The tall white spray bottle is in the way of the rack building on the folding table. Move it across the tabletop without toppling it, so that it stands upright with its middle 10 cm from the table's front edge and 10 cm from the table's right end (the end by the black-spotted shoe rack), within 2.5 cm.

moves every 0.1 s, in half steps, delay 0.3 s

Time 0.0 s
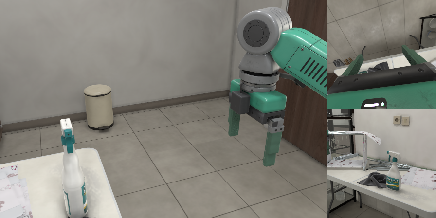C525 R542579379500600500535500406110e608549329

hold
B500498502
B500493506
B500486511
B501478517
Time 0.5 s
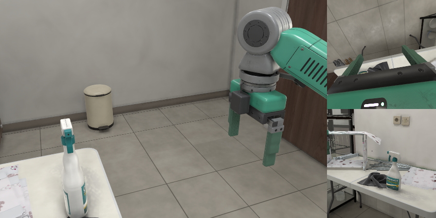C525 R542579378500600500535500406110e608549329

B501470523
B499463529
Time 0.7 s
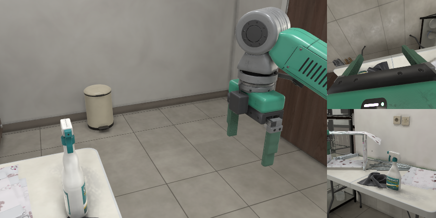C525 R541579379500600500536500407110e607549330

B498456534
B498450538
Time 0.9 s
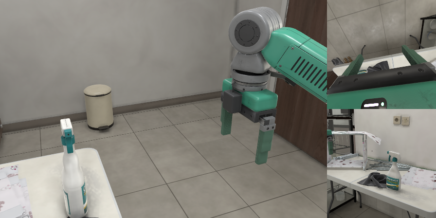C525 R536579381500600500539500408110e604549335

B497444542
B494440546
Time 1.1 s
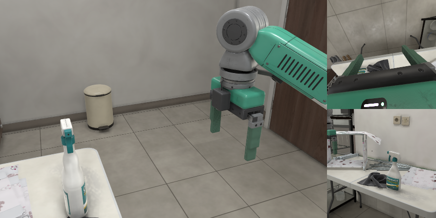C525 R531579385500600500544500410110e601549342

B491435550
B488432553
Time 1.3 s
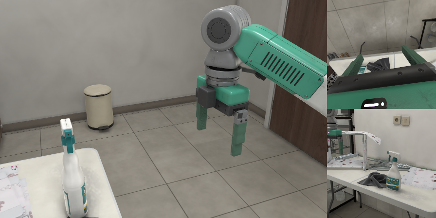C525 R526579388500600500547500412110e598549346

B486429555
B483429556
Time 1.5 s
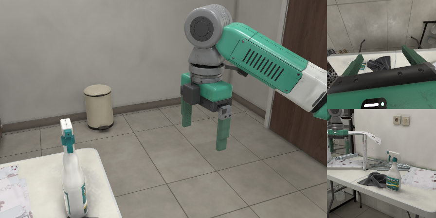C525 R518579392500600500553500415110e594549355

B479428558
B476429558
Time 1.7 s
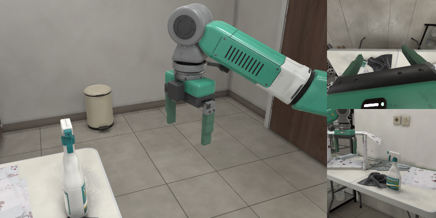C525 R510579397500600500560500420110e588549365

B474431557
B471434556
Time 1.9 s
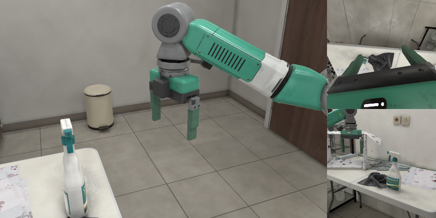C525 R503579402500600500566500425110e583549376

B470438554
B470443552
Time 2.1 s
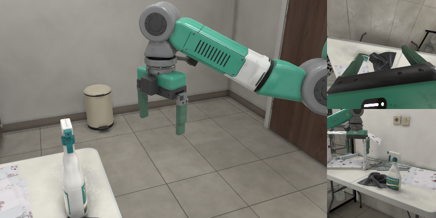C525 R494579407500600500574500432110e575549393

B469447550
B469452547
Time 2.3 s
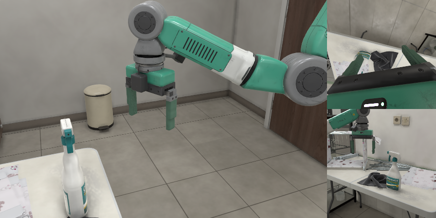C525 R490579411500600500578500437110e573549399

B471458543
B473463539
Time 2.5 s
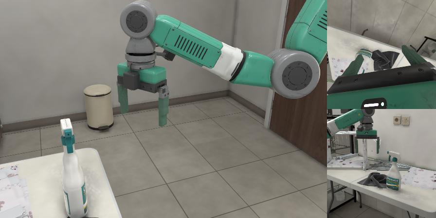C525 R485579415500600500583500444110e566549413

B476469533
B479474528
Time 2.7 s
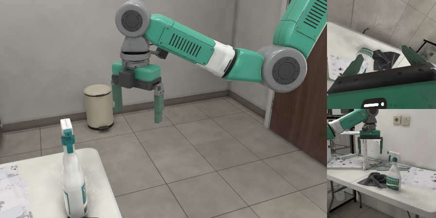C525 R482579418500600500586500450110e563549421

B483480523
B487486518
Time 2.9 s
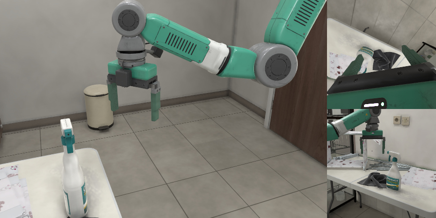C525 R480579419500600500588500453110e562549424

B491491511
B496496505
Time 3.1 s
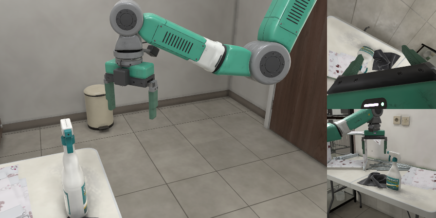C525 R478579421500600500590500457110e560549430

hold
hold
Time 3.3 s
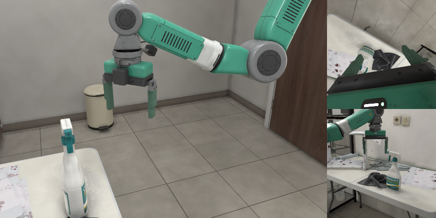C525 R478579422500600500591500459110e559549434

R494500499503496501473
R488498496504492500500
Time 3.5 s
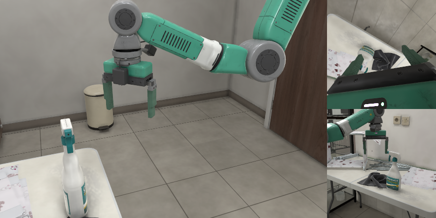C525 R478579422500600500591500459110e559549434

R482498495506490498500
R478496495507488500500
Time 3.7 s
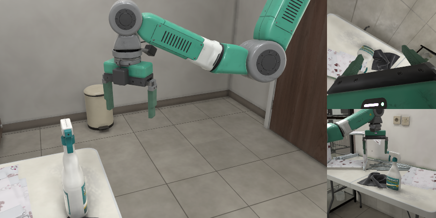C525 R478579422500600501592500460100e559548434

R474496493510484501500
R472496489510482501500
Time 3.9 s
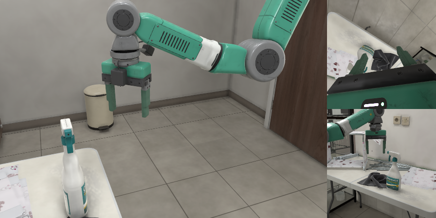C525 R476579421500600502593501462083e558548433

R469496489510482501500
R468496490512480500500
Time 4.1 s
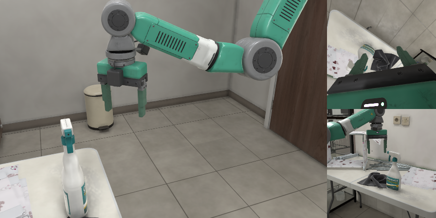C525 R474579421500600505594502467083e556547432

R465494489513480499500
R462494488513478499500
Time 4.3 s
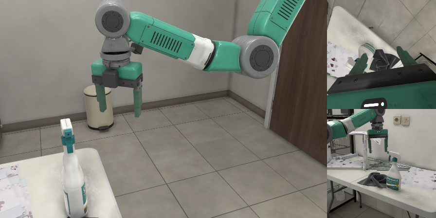C525 R470578420499600509597503475083e552544430

R460496490512478500500
R459496488513476501500
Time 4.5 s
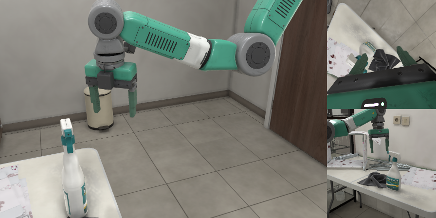C525 R468578419499599513598503480083e550543430

R462494488514478500500
R462494488514478500500
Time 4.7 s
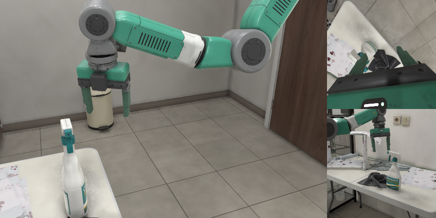C525 R462577417498598518599503490083e545540427

R460494490513478501500
R462494488512476500500
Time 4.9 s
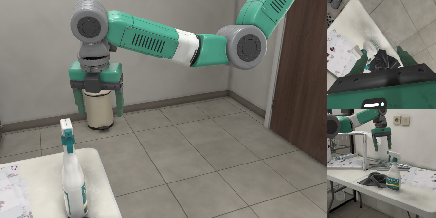C525 R459577416497597523600504499083e542537426

R463494490512478500500
R465494489512480500500
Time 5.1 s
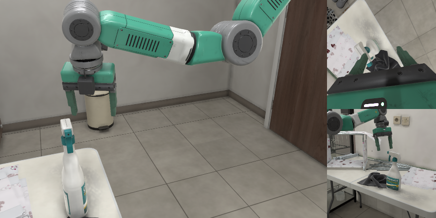C525 R455576415495596527600504505083e540536426

R468496490510480501500
R469496489510482501500
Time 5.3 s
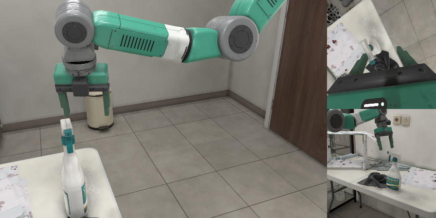C525 R452576414493595530599503514083e537533425

R471496492510484501500
R474496493507486500500
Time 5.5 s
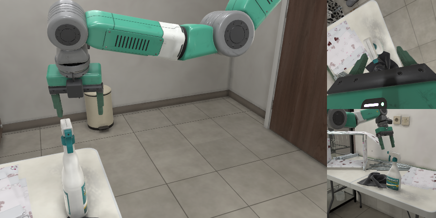C525 R448575413491594534598502520083e534530424

R480496494506488501500
R485496495506490501500
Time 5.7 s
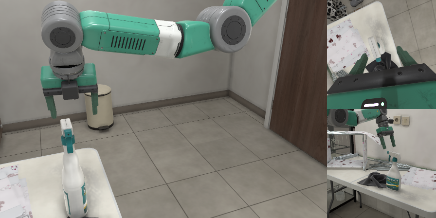C525 R445575412489592537596501527083e532527423

hold
R497500499
